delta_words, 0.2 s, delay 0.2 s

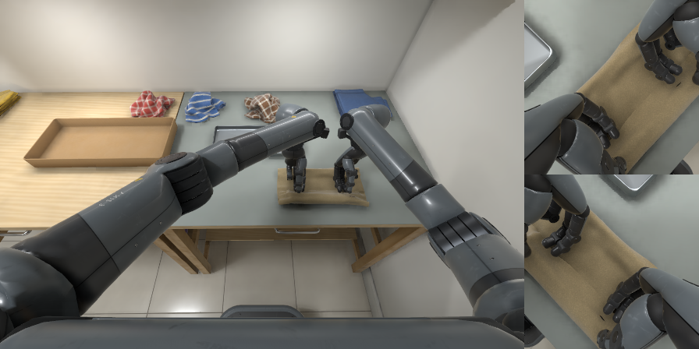R 263 595 374, 0 58 -82, -19 80 56, 20, tips 17 29 123, 25 66 125, 6 64 124, -13 41 65. L 118 596 376, 0 58 -82, -19 -80 -57, 22, tips 17 -27 123, 25 -68 125, 6 -64 124, -13 -40 66. Base. Head 0 54. Camera 629, 0 81 58, 100 0 0

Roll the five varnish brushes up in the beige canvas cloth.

R right 1 down 2 near 1 tipaway 0 open 11t500495500i500504500m500508501r500499502 L down 2 near 1 tipaway 0 open 8t500503500i500498500m500490501r500500501 B500500500
